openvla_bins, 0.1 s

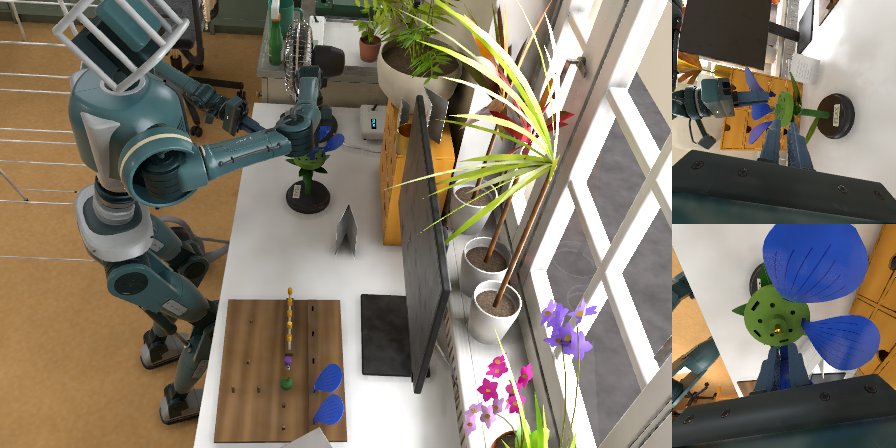R -69 -218 1828, 1 86 52, 97 -13 19, 13. L -222 -269 1883, 83 54 -13, -26 59 77, 11. Base. Camera 2111, 6 -70 -71

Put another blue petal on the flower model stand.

128 128 130 127 126 127 19 128 128 128 128 128 128 26 128 128 128
